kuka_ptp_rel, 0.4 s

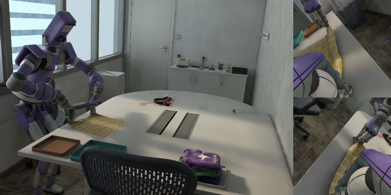R joints 79 70 -94 127 74 -33 -42, 317 -149 62, 14 0 -99, 0 100 0, 0, tips 14 43 125, 20 50 125, 5 48 126, -13 47 121. L joints 53 63 -63 113 85 -47 -55, 336 166 25, 0 -1 -100, -5 100 -1, 0, tips 14 -43 124, 21 -51 126, 4 -50 126, -12 -47 121. Torso joints 436. Base. Camera 1386 -1893 782, -27 93 -26, 95 29 6

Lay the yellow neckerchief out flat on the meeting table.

R: PTP_REL {A1 -3.93, A2 3.54, A3 0.03, A4 4.25, A5 -13.08, A6 4.07, A7 5.64}
L: PTP_REL {A1 0.67, A2 0.76, A3 0.38, A4 0.51, A5 2.04, A6 -1.82, A7 -2.59}
